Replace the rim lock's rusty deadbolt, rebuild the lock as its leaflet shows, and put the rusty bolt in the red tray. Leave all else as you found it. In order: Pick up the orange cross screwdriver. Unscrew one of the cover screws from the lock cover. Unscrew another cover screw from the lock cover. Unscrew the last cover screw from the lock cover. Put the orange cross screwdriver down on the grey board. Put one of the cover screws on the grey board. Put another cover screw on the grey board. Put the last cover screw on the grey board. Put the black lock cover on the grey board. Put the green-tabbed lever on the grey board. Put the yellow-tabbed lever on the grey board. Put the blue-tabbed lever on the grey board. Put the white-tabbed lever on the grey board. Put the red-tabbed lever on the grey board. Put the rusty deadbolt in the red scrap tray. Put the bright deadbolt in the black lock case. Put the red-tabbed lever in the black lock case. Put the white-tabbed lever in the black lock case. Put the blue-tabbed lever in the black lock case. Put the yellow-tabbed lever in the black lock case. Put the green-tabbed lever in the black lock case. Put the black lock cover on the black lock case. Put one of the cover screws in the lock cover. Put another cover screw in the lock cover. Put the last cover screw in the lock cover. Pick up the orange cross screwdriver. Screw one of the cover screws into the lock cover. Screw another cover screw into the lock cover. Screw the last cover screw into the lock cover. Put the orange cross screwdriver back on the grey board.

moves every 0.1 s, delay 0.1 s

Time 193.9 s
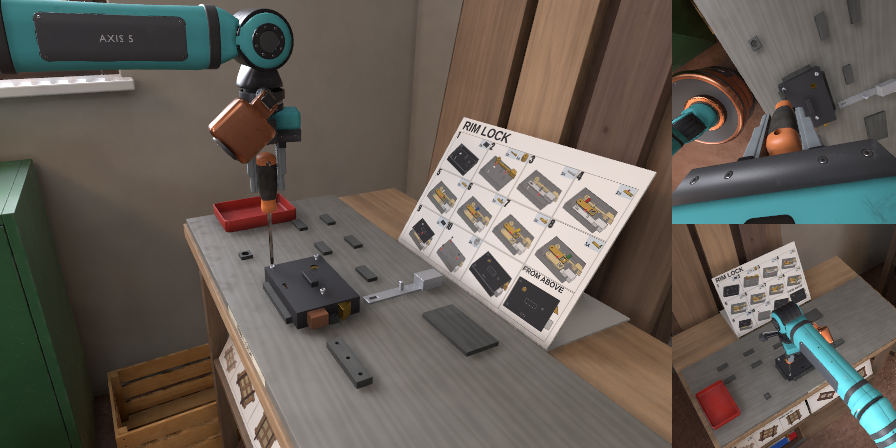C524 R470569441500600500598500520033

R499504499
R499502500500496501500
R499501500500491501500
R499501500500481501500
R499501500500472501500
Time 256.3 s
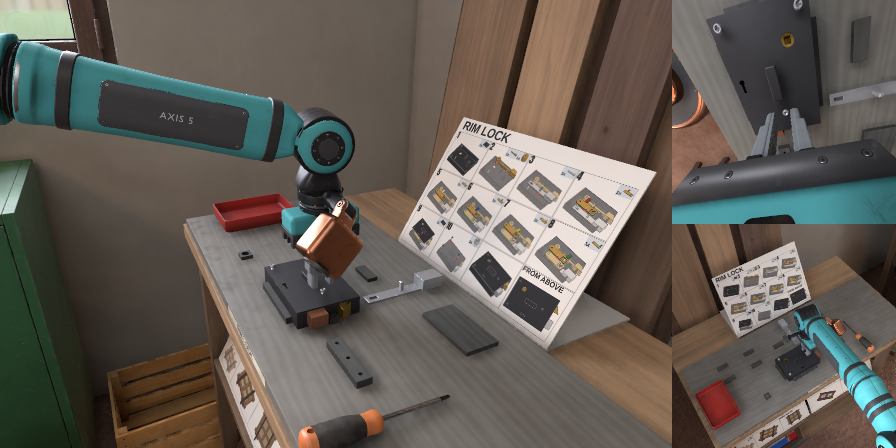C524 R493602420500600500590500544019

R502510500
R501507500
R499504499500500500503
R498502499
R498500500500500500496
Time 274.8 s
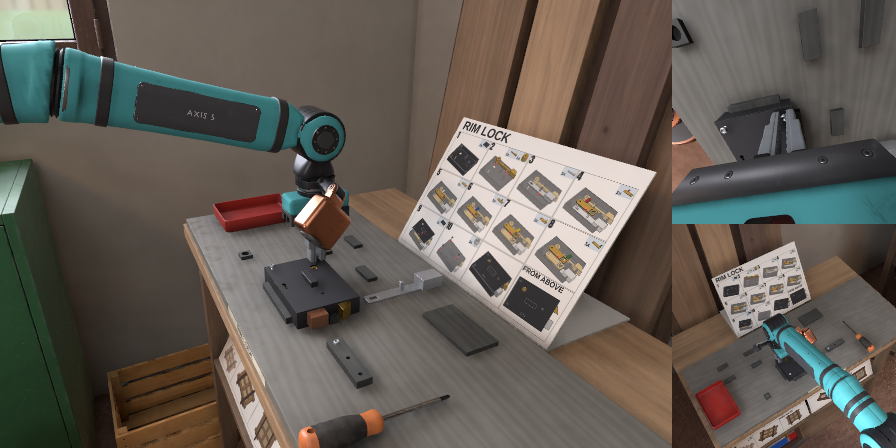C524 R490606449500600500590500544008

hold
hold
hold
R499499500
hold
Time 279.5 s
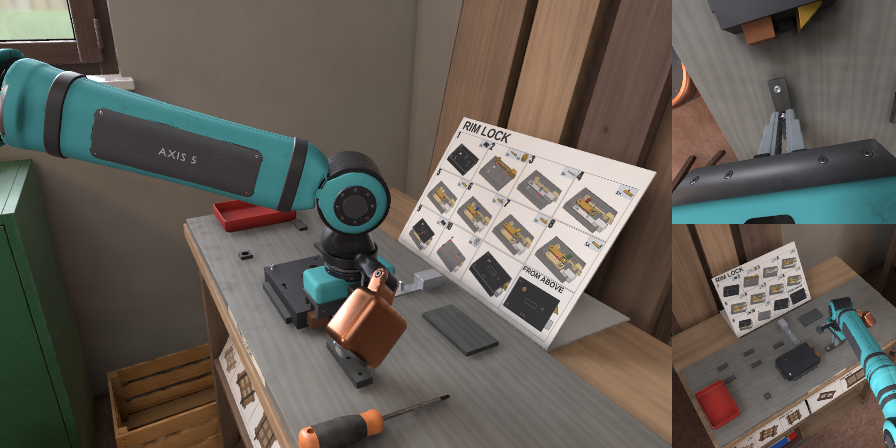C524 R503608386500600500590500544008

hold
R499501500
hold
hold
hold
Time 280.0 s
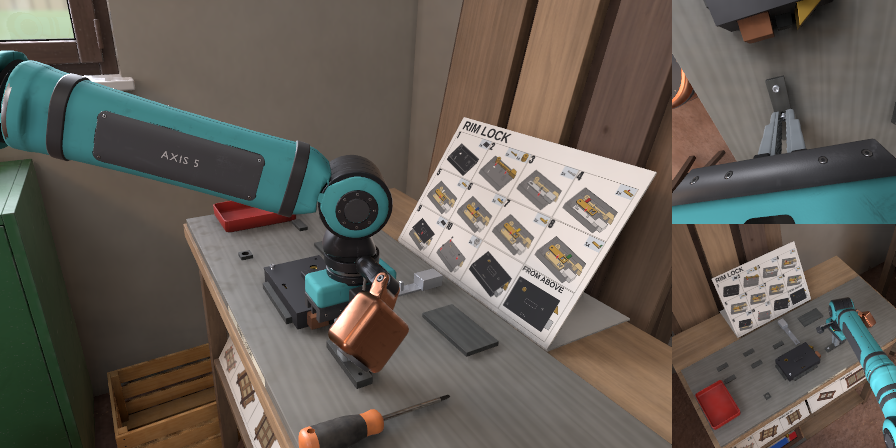C524 R504610385500600500590500544008

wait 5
R499499501
R499500501
hold
R499501500
R499501500
R499502500
hold
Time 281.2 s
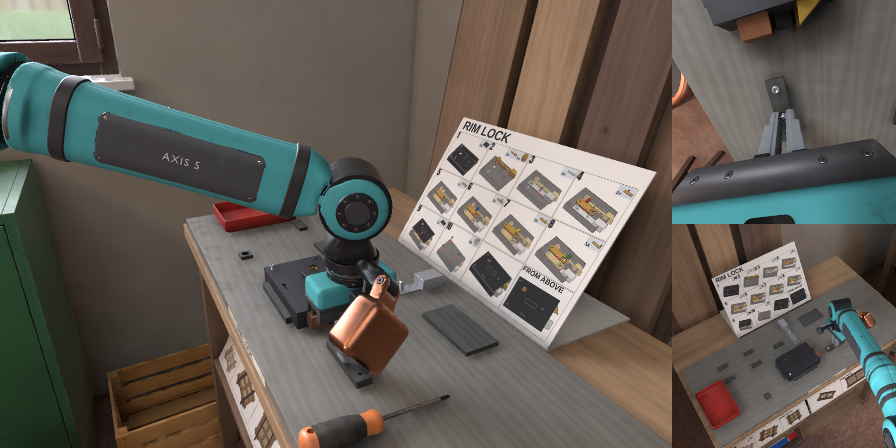C524 R504611385500600500590500544008

R498501500
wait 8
R499501501
R499502501
hold
R499502501500500500510
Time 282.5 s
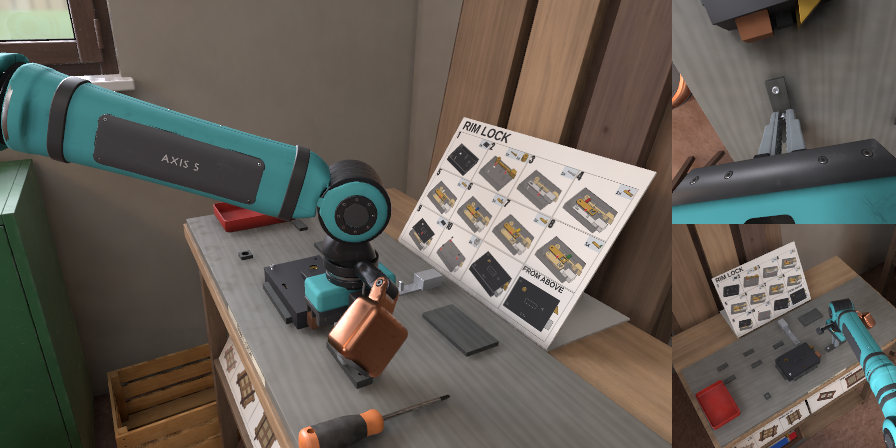C524 R504611385500600500590500544008

hold
hold
hold
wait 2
R500498501
R499493502
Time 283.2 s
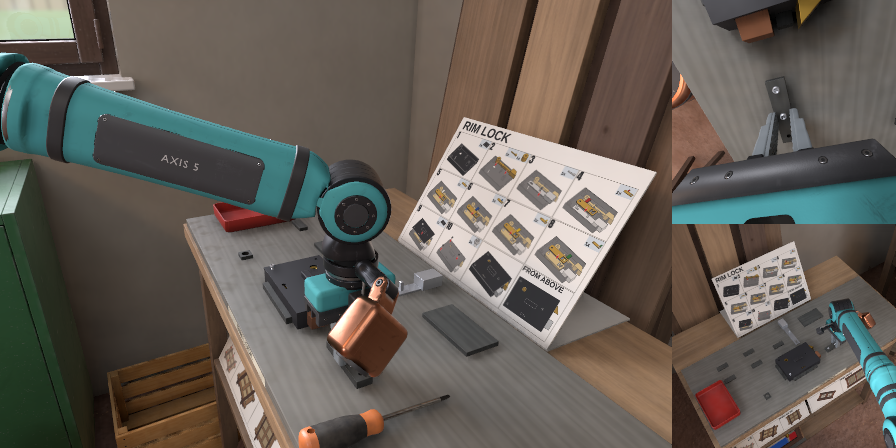C524 R504611385500600500590500544018

R497485506
R493477510
R486476521
R479479531
R475484539
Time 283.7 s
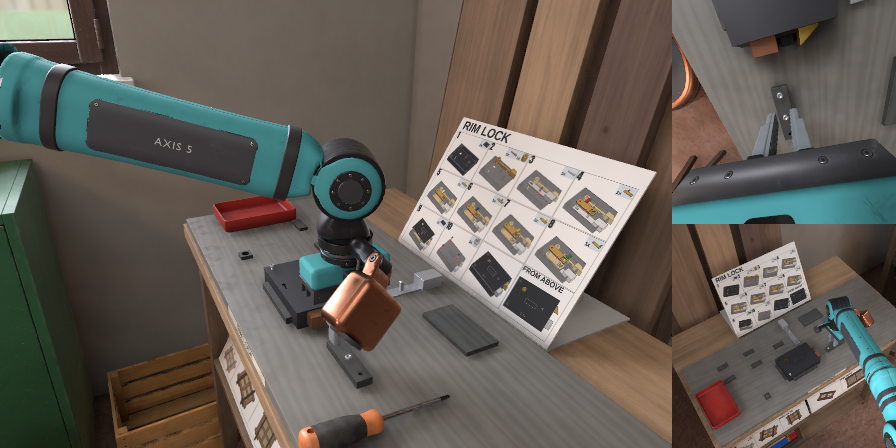C524 R501604390500600500590500544018

R474488542
R474492543
R473496544
R472496544
R472498545
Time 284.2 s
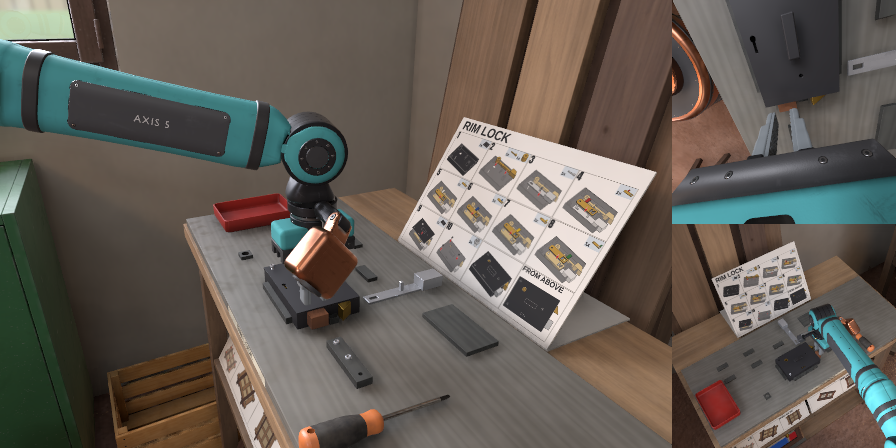C524 R490601408500600499590500544018

R472499545
R473500544
R474499545
R474499545
R477502540
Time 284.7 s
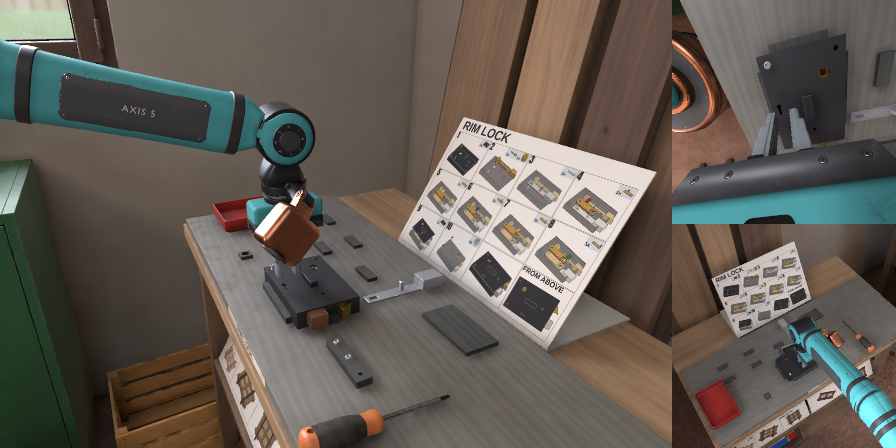C524 R478601428500600499590500544018

R480506532
R486508522
R491506514
R495503507
hold
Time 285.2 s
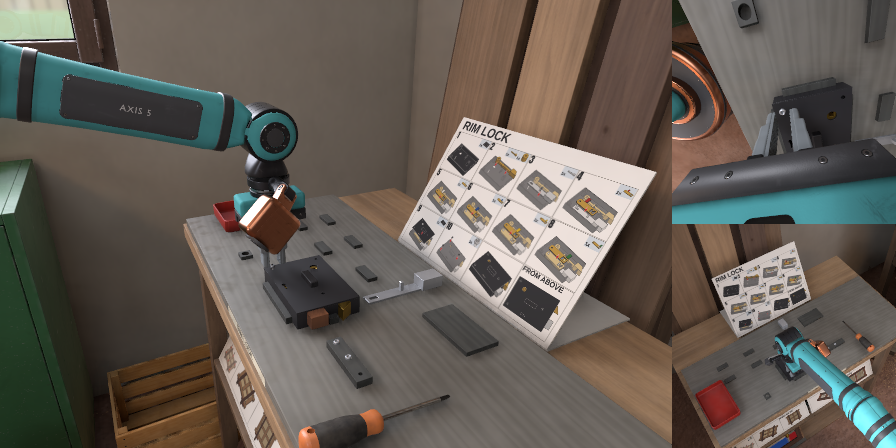C524 R471603440500600500590500544018

hold
hold
hold
hold
R499499499
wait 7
R499500499
R499502499500500500503
R499504500
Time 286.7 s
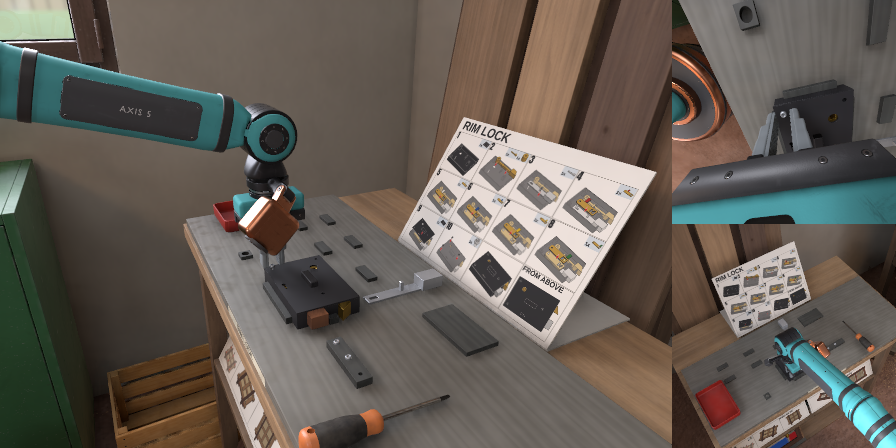C524 R471604440500600500590500544018

R499505501500500500497
R499504501
R499503500
R499501500
hold
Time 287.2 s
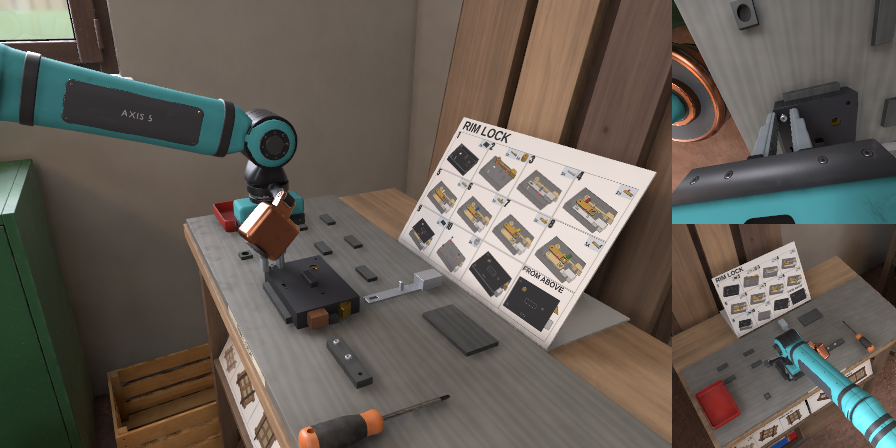C524 R471606440500600500590500544018

hold
R499499500500500500497
hold
R499499499500500500497
hold
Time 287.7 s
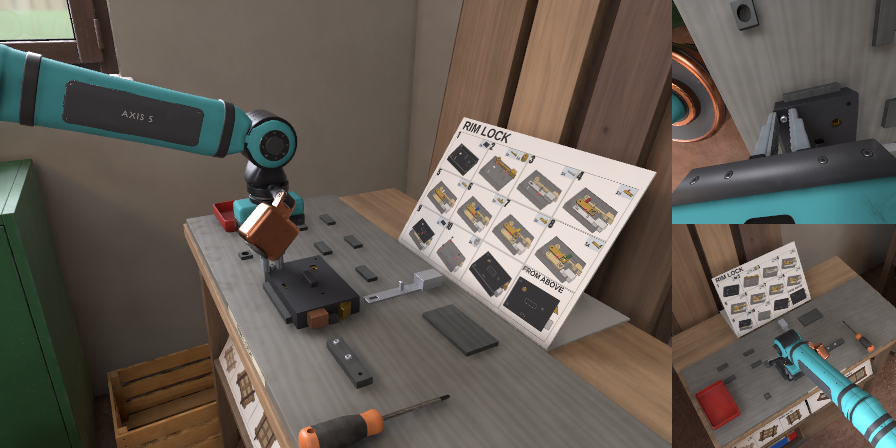C524 R471606441500600500590500544012

R499499499500500500497
hold
R499499500500500500497
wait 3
R500498500
R500497500
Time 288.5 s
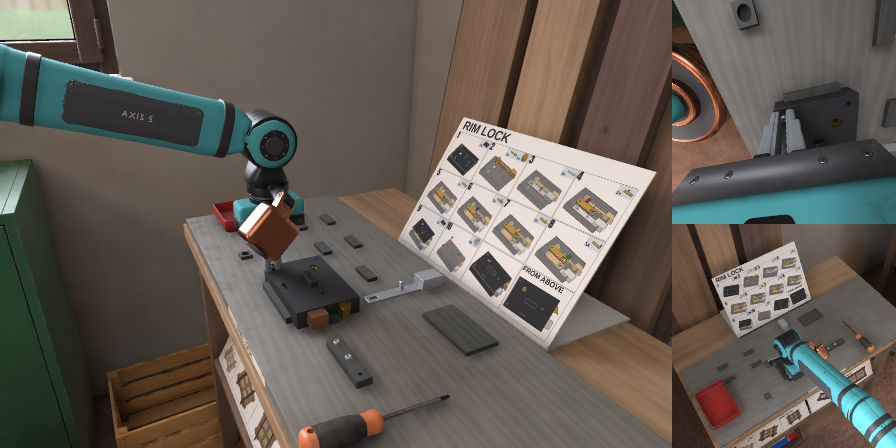C524 R470606440500600500590500544008

R500496500
R500495500
hold
hold
hold
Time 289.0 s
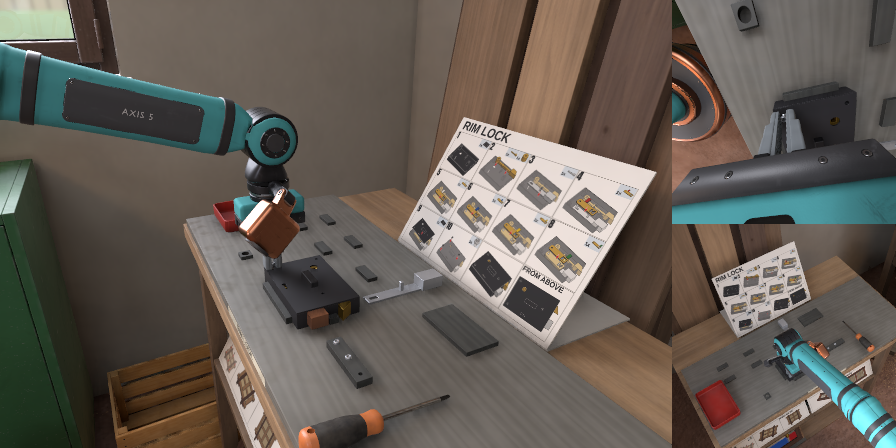C524 R471605441500600500590500544008

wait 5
R500495499
R501492497
R504488491
R508488483
R514490473
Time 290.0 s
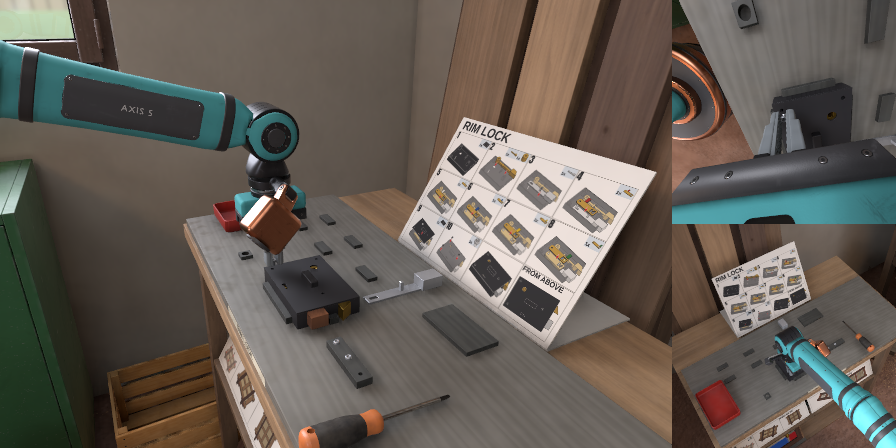C524 R472603439500600500590500544008

R520493464
R523496458
R524498455
R524500454
R524501453
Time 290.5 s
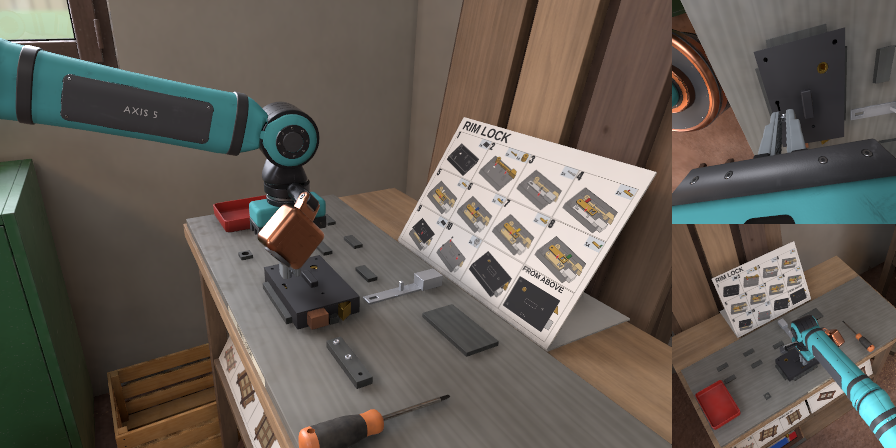C524 R481601423500600500590500544008

R524501453
R524500453
R523498454
R523497455
R523497456
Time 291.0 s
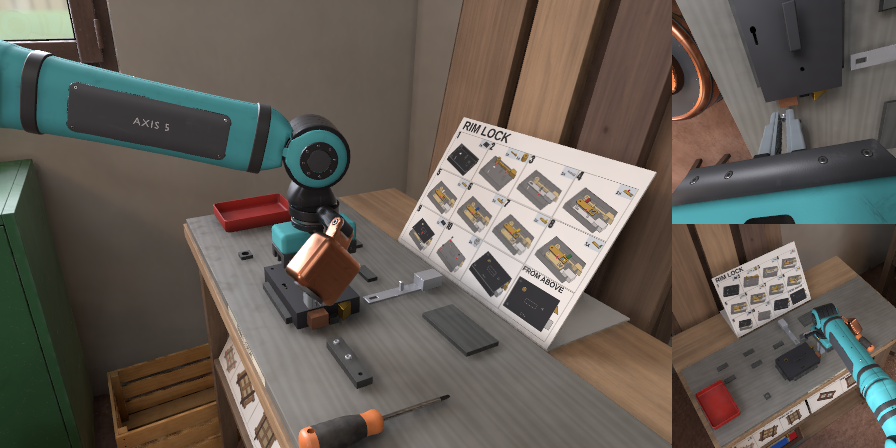C524 R492601402499600500590500544008

R524499456
R524502456
R524506457
R520512464
R514515473
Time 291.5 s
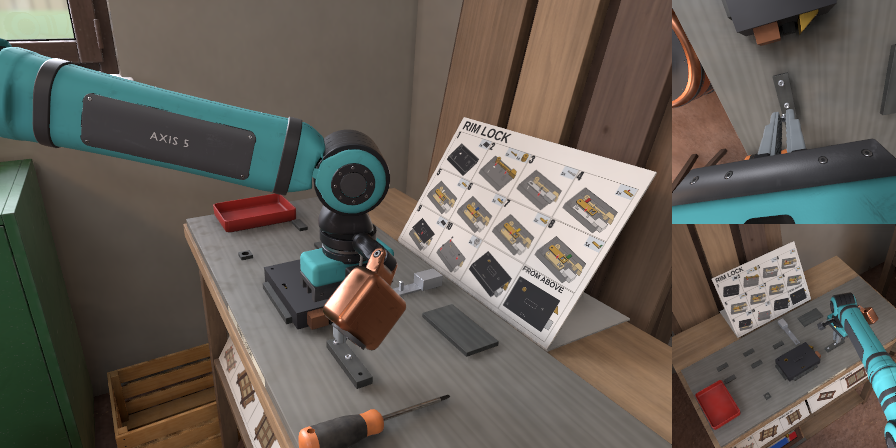C524 R503602383499600500590500544008

R508514484
R504510491
R501505497
hold
hold
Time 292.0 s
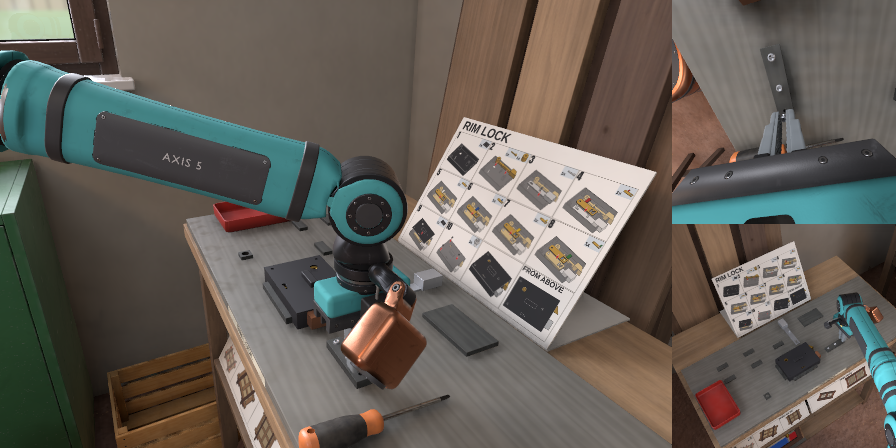C524 R507608377500600500590500544008

hold
hold
hold
R499499501
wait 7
R499500501
R500501501
R501503502
R501503501
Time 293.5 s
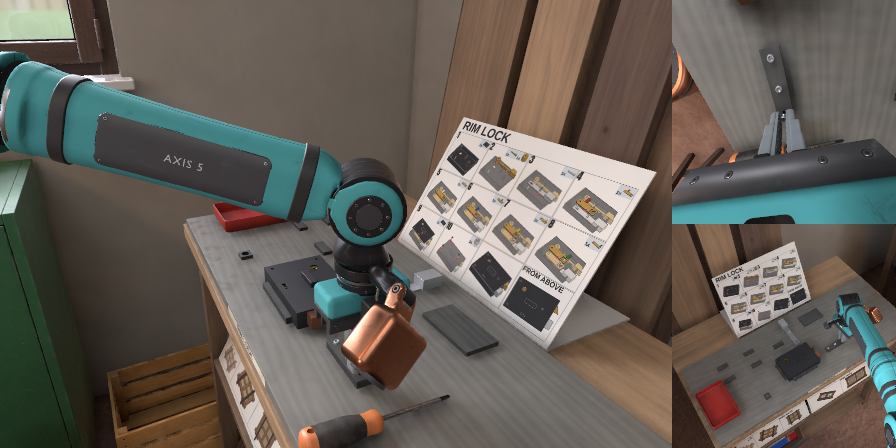C524 R507608377500600500590500544008

R501503501
R500503501
hold
hold
hold
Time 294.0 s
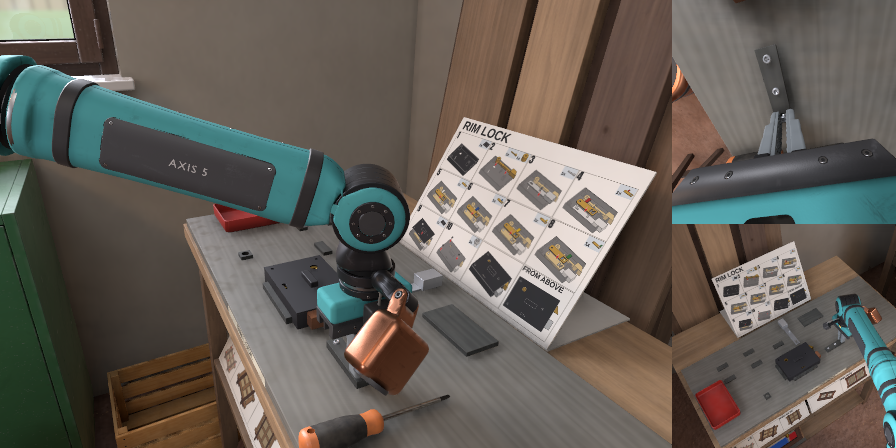C524 R508610378500600500590500544008

hold
hold
hold
hold
hold
hold
R498499500
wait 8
R498499501
hold
R499500500
R499501500
R499502500
